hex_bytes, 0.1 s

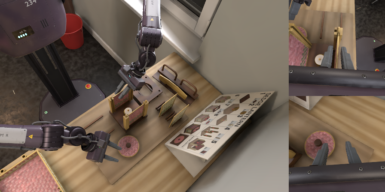R -54 858 169, 69 70 -15, -21 0 -98, 39. L -53 783 411, -52 74 -43, -64 0 77, 18. Base. Camera 943, 6 89 46, 100 -7 0

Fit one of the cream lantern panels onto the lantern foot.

800800800800800800A518328007BC800800800D71800800800
